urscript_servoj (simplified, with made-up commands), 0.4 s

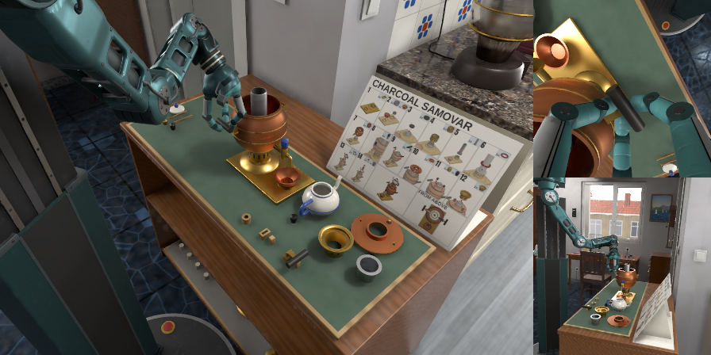R joints -99 30 73 -43 -108 -88, 82 450 208, 4 -1 -100, -100 7 -4, 15, tips 0 -15 151, 17 10 152, -11 6 152. Torso joints 841. Base. Camera 475 -305 778, -26 70 -67, 94 35 0
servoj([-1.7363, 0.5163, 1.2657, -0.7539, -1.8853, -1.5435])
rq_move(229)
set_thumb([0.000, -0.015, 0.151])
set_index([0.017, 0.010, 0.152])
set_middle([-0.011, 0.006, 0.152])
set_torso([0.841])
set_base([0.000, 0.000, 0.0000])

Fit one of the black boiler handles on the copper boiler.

servoj([-1.7334, 0.5169, 1.2566, -0.7514, -1.8766, -1.5384])
rq_move(254)
set_thumb([0.000, -0.006, 0.147])
set_index([0.000, 0.003, 0.144])
set_middle([0.000, 0.002, 0.146])
set_base([0.000, 0.000, 0.0003])
